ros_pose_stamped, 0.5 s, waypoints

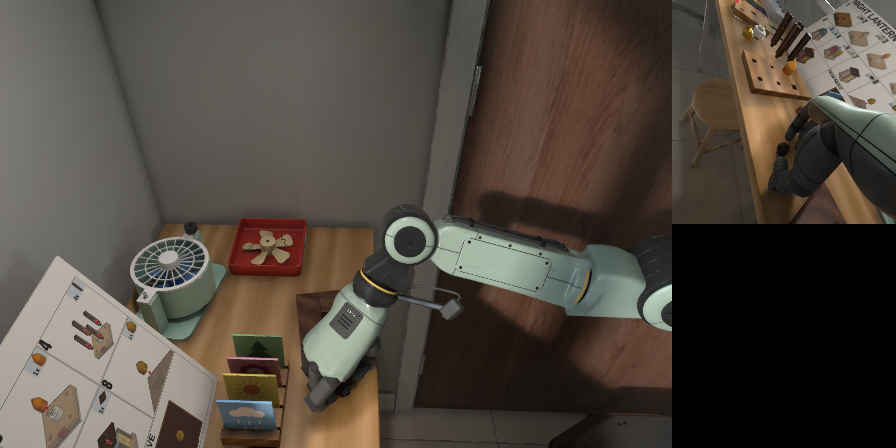R 742 9 758, 4 -5 -100, 71 71 0, 20, tips 22 29 129, 23 83 131, 8 52 89, -13 49 80. Base. Camera 735 410 1426, 3 -76 -65, -100 -4 0
pose: {position: {x: 0.7423, y: 0.0089, z: 0.7577}, orientation: {x: 0.381, y: 0.924, z: -0.013, w: 0.029}}
gripper: {position: 0.0197}
thumb: {thumb_x: 0.0219, thumb_y: 0.0290, thumb_z: 0.1289}
index: {index_x: 0.0226, index_y: 0.0832, index_z: 0.1307}
middle: {middle_x: 0.0081, middle_y: 0.0525, middle_z: 0.0893}
ring: {ring_x: -0.0133, ring_y: 0.0486, ring_z: 0.0798}
base: {forward: 0.0000, left: 0.0000, turn_left: 0.000}

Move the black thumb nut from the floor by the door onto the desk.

pose: {position: {x: 0.7408, y: 0.0099, z: 0.7534}, orientation: {x: 0.381, y: 0.923, z: 0.023, w: -0.056}}
gripper: {position: 0.0198}
thumb: {thumb_x: 0.0220, thumb_y: 0.0289, thumb_z: 0.1289}
index: {index_x: 0.0222, index_y: 0.0832, index_z: 0.1306}
middle: {middle_x: 0.0081, middle_y: 0.0521, middle_z: 0.0894}
ring: {ring_x: -0.0133, ring_y: 0.0483, ring_z: 0.0794}
base: {forward: -0.0001, left: 0.0000, turn_left: 0.000}
